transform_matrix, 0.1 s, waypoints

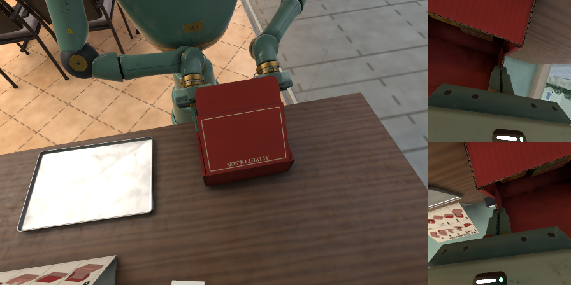R 376 -65 933, 89 -14 -44, 19 98 7, 3. L 408 171 933, 89 -11 -44, 9 99 -7, 2. Base. Camera 750 -112 1482, -49 11 -86, 31 95 -5
right matrix: -0.426 0.187 0.885 0.376 0.141 0.980 -0.140 -0.065 -0.894 0.066 -0.444 0.933; gripper: 0.003
left matrix: -0.444 0.088 0.892 0.408 -0.023 0.994 -0.110 0.171 -0.896 -0.069 -0.439 0.933; gripper: 0.002
base: 0.000 0.000 0.000

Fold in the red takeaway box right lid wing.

right matrix: -0.417 0.188 0.889 0.376 0.141 0.980 -0.141 -0.065 -0.898 0.067 -0.435 0.927; gripper: 0.004
left matrix: -0.438 0.087 0.895 0.407 -0.027 0.994 -0.109 0.172 -0.899 -0.072 -0.432 0.929; gripper: 0.004
